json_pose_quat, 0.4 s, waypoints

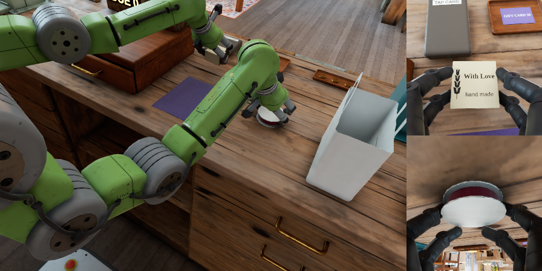R 688 -359 925, 55 -18 -82, 31 95 0, 64, tips 18 -42 146, 18 39 146, -18 18 143, -18 -26 145. L 796 -99 974, 61 -6 -79, -10 -99 0, 54, tips 18 35 146, 18 -35 146, -18 -34 146, -18 36 146. Camera 51 -458 1414, 63 32 -71, 51 -86 7
{"right": {"position": [0.688, -0.359, 0.925], "rotation": [0.298, 0.149, 0.942, -0.046], "gripper": 0.064, "thumb": [0.018, -0.042, 0.146], "index": [0.018, 0.039, 0.146], "middle": [-0.018, 0.018, 0.143], "ring": [-0.018, -0.026, 0.145]}, "left": {"position": [0.796, -0.099, 0.974], "rotation": [0.015, 0.945, -0.050, 0.324], "gripper": 0.054, "thumb": [0.018, 0.035, 0.146], "index": [0.018, -0.035, 0.146], "middle": [-0.018, -0.034, 0.146], "ring": [-0.018, 0.036, 0.146]}}

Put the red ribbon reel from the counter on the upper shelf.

{"right": {"position": [0.686, -0.358, 0.935], "rotation": [0.298, 0.148, 0.942, -0.047], "gripper": 0.050, "thumb": [0.018, -0.029, 0.145], "index": [0.018, 0.017, 0.142], "middle": [-0.018, 0.016, 0.142], "ring": [-0.018, -0.015, 0.142]}, "left": {"position": [0.797, -0.098, 0.974], "gripper": 0.039, "thumb": [0.018, 0.025, 0.144], "index": [0.018, -0.019, 0.143], "middle": [-0.018, -0.020, 0.143], "ring": [-0.018, 0.020, 0.143]}}
